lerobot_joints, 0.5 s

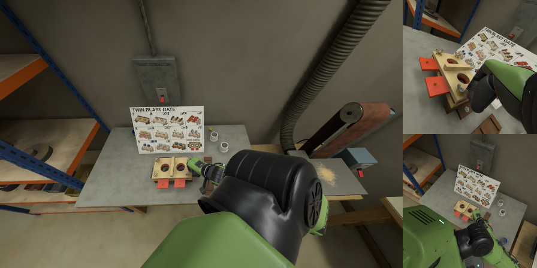R joints -37 26 123 -33 32, 337 -242 93, 28 7 -96, 96 -9 27, 0, tips 21 44 80, 17 51 125, 6 43 75, -10 40 66. Torso joints 890. Base. Head -49 52. Camera 101 -57 778, 41 -47 -78, -75 -66 0
{"j1.pos": -37.1, "j2.pos": 25.6, "j3.pos": 123.0, "j4.pos": -33.0, "j5.pos": 32.1, "grip.pos": 0, "thumb_x.pos": 21.0, "thumb_y.pos": 44.1, "thumb_z.pos": 80.3, "index_x.pos": 16.7, "index_y.pos": 51.2, "index_z.pos": 125.1, "middle_x.pos": 6.2, "middle_y.pos": 43.3, "middle_z.pos": 74.7, "ring_x.pos": -10.0, "ring_y.pos": 40.2, "ring_z.pos": 66.3, "t1.pos": 889.7, "forward.pos": 0.0, "left.pos": 0.0, "turn_left.pos": 0.0, "pan.pos": -48.7, "tilt.pos": 51.6}

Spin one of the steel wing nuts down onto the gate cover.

{"j1.pos": -38.6, "j2.pos": 25.4, "j3.pos": 123.8, "j4.pos": -32.5, "j5.pos": 31.9, "grip.pos": 0, "thumb_x.pos": 21.6, "thumb_y.pos": 44.7, "thumb_z.pos": 80.9, "index_x.pos": 19.0, "index_y.pos": 39.5, "index_z.pos": 121.2, "middle_x.pos": 6.2, "middle_y.pos": 43.3, "middle_z.pos": 74.6, "ring_x.pos": -10.0, "ring_y.pos": 40.2, "ring_z.pos": 66.2, "t1.pos": 889.7, "forward.pos": 0.0, "left.pos": 0.0, "turn_left.pos": 0.0, "pan.pos": -48.6, "tilt.pos": 51.6}
